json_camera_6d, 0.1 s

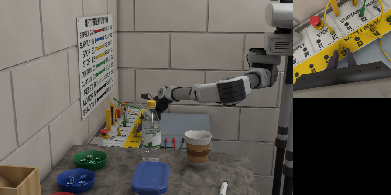R -29 146 1692, -53 71 46, 46 -22 86, 25. Base. Camera 641, 0 -97 -25
{"arm": {"position": [-0.029, 0.146, 1.692], "rotation": [-0.716, -0.666, 0.208, 0.456, -0.220, 0.862], "gripper": 0.025}, "base": [0.000, 0.000, 0.000]}

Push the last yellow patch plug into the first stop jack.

{"arm": {"position": [0.008, 0.115, 1.699], "rotation": [-0.833, -0.505, 0.227, 0.387, -0.238, 0.891], "gripper": 0.025}, "base": [0.000, 0.000, 0.000]}
